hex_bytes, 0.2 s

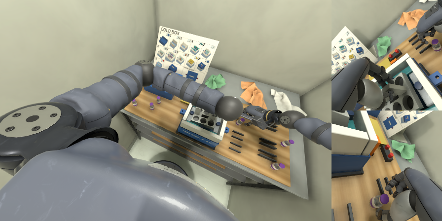R 441 608 291, 0 100 0, -32 0 95, 28, tips 15 17 125, 15 76 126, 6 44 74, -10 40 66, -22 39 60. L 234 488 270, -4 100 4, -44 2 -90, 7, tips 15 -34 124, 24 -55 125, 5 -56 125, -10 -43 56, -22 -42 51. Base. Camera 684, 0 87 50, 100 0 0

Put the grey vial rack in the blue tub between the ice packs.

800800800800800800B6380080080080080080080080080080080080080080080083080A856818763804FFF800800800800800800800800800800800800800800800800800800
